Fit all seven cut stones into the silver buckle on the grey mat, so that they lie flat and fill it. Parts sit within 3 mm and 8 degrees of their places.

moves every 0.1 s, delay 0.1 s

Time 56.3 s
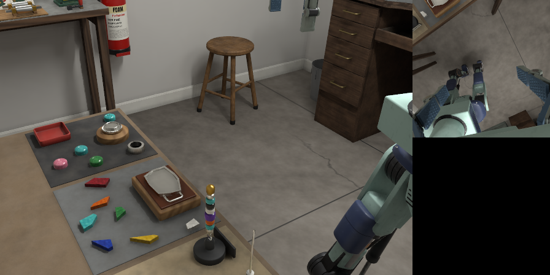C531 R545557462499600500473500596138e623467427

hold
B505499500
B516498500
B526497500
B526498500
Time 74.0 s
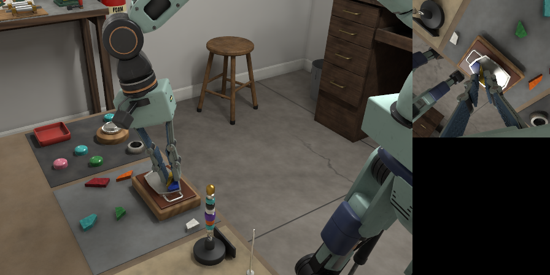C531 R485621420524597498403524507014e539504438

hold
R500500500500500500515
R500500500500500500504
hold
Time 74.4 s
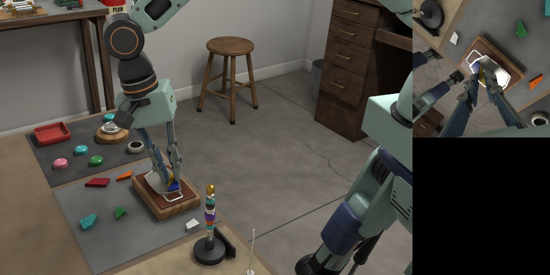C531 R485621420524597498403524507019e539504438

hold
hold
hold
R499495500
R498491501500502500506
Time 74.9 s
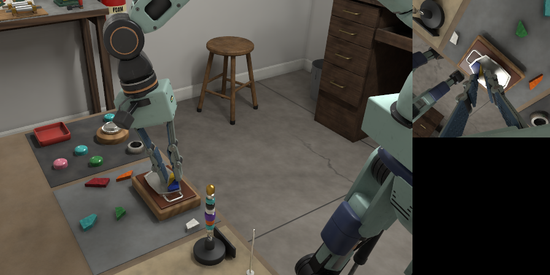C531 R485620420524597498403524507018e540504438

R491489505501508503500
R482490511501516505500
R471493516502525508500
R462498521503532510500
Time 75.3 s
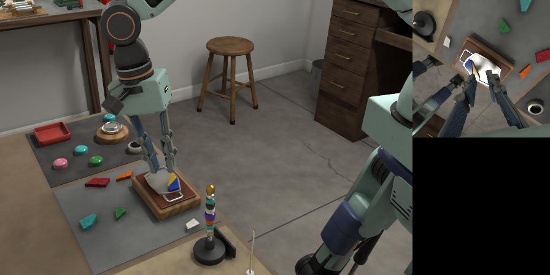C531 R478616424516599495406517529024e541502439

R460500521505535510500
R464503519506532509500
R472510513505524507500
R483517508503514505500
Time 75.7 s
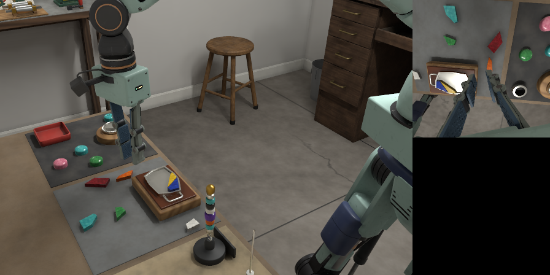C531 R463617431503600498425503566024e539504437

R492521504502507502500
R498519502
R500512500
hold
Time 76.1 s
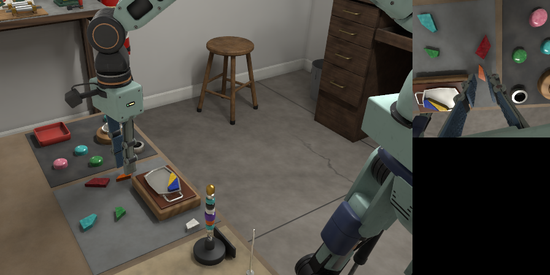C531 R460625433500600500432500573024e535510436

hold
R500500500
R500501500
hold
R500501500
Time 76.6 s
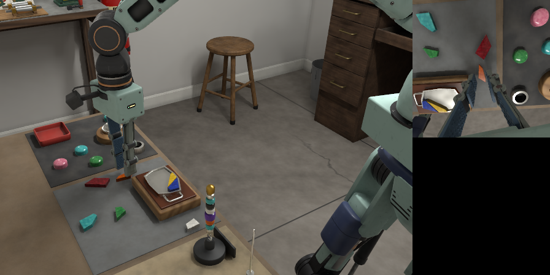C531 R460626433500600500432500573024e535510436

R500504500
R500508500
R500509500
R500507500
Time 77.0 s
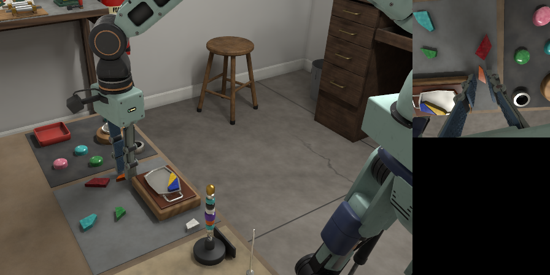C531 R460628433500600500432500573024e534511436

hold
R500501500
R500500500500500501488
hold
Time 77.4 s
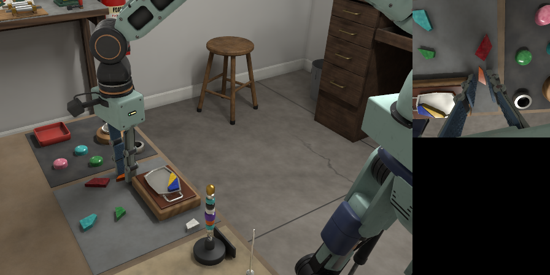C531 R460629433500600500432500573022e534511436

hold
hold
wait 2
R500495500
R500488500
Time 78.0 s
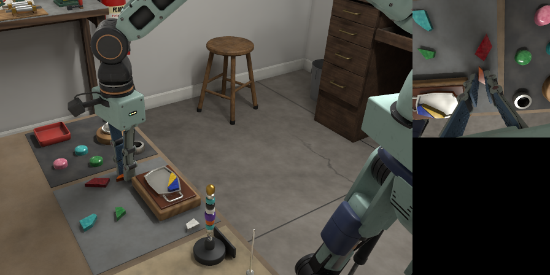C531 R460629433499600500432500573015e535511436

R500478499500502500500
R502473498500505500500
R508477493501514501500
R513485486503525501500
